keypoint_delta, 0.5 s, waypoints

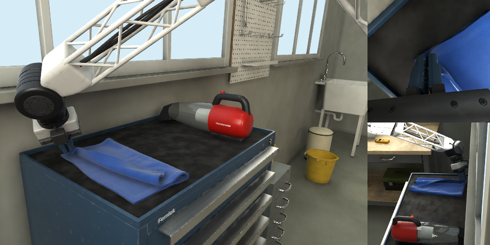R -302 269 683, 1 85 53, 92 -22 34, 5. Camera 1267, 1 28 96, 100 -3 0

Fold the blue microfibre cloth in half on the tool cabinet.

R499497501484506492520498505
